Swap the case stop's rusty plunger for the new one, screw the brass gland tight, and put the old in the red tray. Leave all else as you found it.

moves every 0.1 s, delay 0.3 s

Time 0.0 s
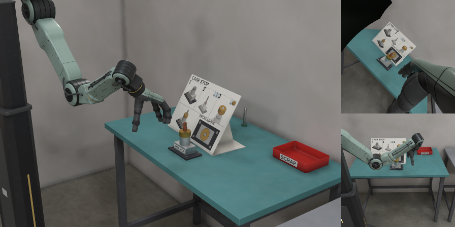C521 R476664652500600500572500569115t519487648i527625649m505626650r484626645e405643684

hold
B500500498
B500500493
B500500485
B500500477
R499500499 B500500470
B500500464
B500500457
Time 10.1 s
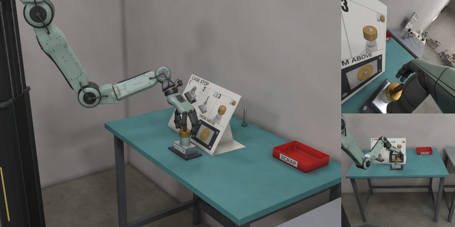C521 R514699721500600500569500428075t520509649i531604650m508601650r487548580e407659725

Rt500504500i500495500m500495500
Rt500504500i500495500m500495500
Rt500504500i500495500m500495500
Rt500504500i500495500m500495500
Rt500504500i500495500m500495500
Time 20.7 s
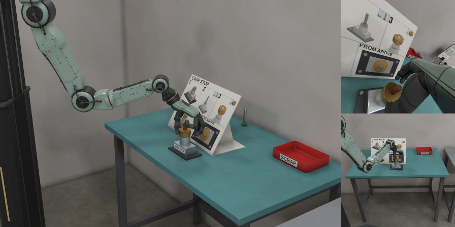C521 R519701716500600500600500491072t521505649i531595650m509595650r487549580e404660716

R515499517500507500500t507510500
R507500522500507499500t509505500
R496501522500508499500t509499501
R486501520500508500500t508495501
R478501514500507500500t505491501
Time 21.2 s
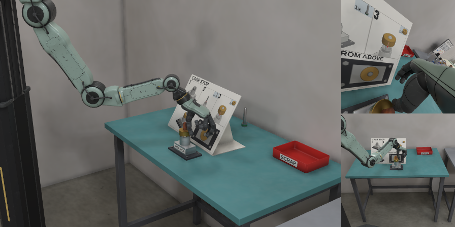C521 R530700715499600500598501481055t511521648i531595650m509595650r487549580e415655717

R473502507500507500500t501488501
R468502496500507500500t497487501
R466501488500506501500t495489501
R476501488500504501500t493493500
R490501494t495499500
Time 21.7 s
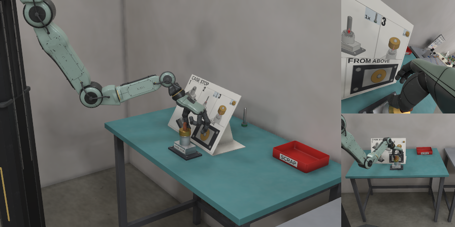C521 R525700725500600500595500468050t526526648i531595650m509595650r487549580e409658722

Rt498503500
hold
Rt500501500i500499500m500499500
Rt500503500i500496500m500495500
R499499499t500505500i500495500m500494500
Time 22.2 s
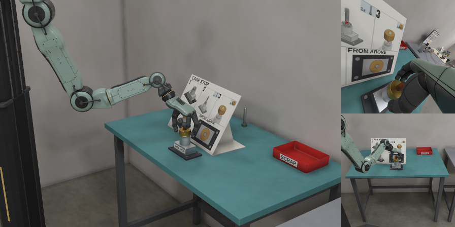C521 R514701721500600500592500461062t519514649i531595650m509595650r487549580e400662721

Ri500495500m500494500
Rt500505500i500494500m500494500
Rt500505500i500494500m500494500
Rt500501499i500499499m500498499
Rt501510498i500496499m500495498r500500498
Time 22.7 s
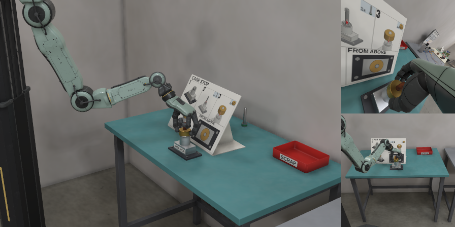C521 R514700721500600500592500461051t520520649i531590650m508589650r487549580e400662721

Rt501519496i499492498m499491497r500500496
Rt502524495i499489498m499489496
Ri499489498r500500496
R500499500500496500500t502523496i499487498m500487497r500500497
R500499500500490500500r500500497
R500499500500482500500r500501497
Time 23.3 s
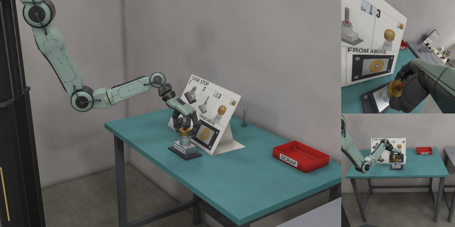C521 R514701721500600500592500461046t519523648i531588650m508587650r487549576e400662721

R500499501500474500500
R500500500500470500500r500501497
R500500500500469500500
R500499500501469500500r500501497
R500499500501468500500
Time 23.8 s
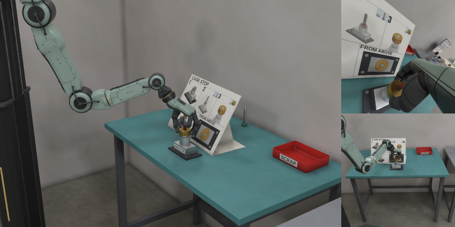C521 R514700721500600500598500481045t519523649i531587650m508587650r487549572e400662718

R500500500500467500500
R500500500500466500500t502524495r500501499
R499499499501465501500
R500499499501464501500
R500499500500462500500
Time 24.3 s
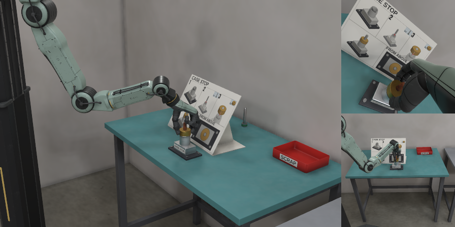C521 R514700721500600499589500546045t519522649i531587650m508586650r487551568e405660713

R500499500500464500500
R500499500500472501500
R500496500500481501500
R499491500
R499483500500500500500
